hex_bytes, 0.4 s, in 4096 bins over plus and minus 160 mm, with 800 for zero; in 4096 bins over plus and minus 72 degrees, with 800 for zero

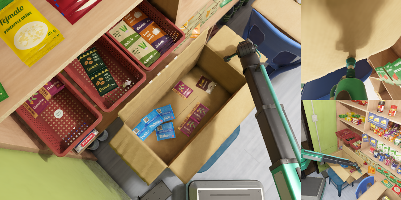R 462 1106 605, 26 77 59, -75 -23 63, 40. Camera 1834, 0 96 27, 100 0 0

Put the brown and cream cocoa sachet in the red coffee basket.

9408DD54887C8B27F3000
